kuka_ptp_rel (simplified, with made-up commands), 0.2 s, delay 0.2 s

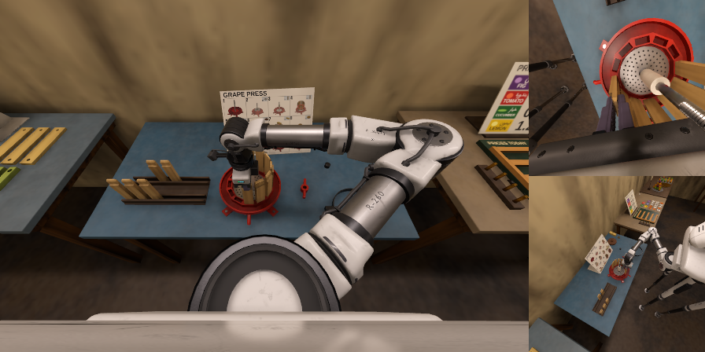R joints 56 100 -94 134 -86 82 -12, 577 60 942, 0 -3 -100, 100 0 0, 7. Torso joints 684. Base. Head 0 54. Camera 242 0 1466, 58 0 -81, 0 -100 0

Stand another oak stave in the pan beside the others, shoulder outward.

PTP_REL {A1 -0.17, A2 1.22, A3 2.67, A4 -0.07, A5 2.73, A6 1.05, A7 0.14}
GRIP(30.2)
